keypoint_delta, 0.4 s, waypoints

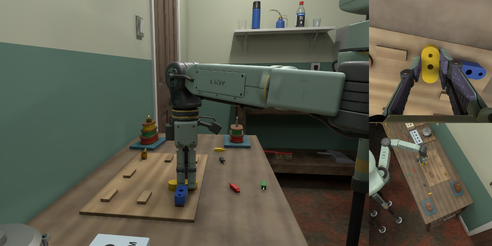R 0 262 614, 0 100 0, 3 0 -100, 29. Base. Camera 1098, 0 20 98, 100 1 0

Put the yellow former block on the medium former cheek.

R505466510499501491500501510 B500500500
